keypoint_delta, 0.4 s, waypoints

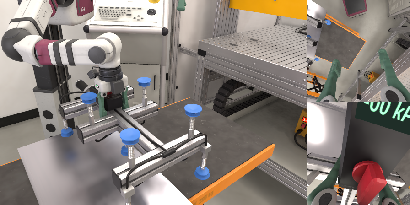R -112 401 651, 4 100 -4, 80 -1 59, 60. L 111 127 1014, 0 100 1, 15 0 99, 100. Camera 1403, 1 48 88, 100 -2 0

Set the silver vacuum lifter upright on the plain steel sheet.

R429502456506499500492502488 L498498500
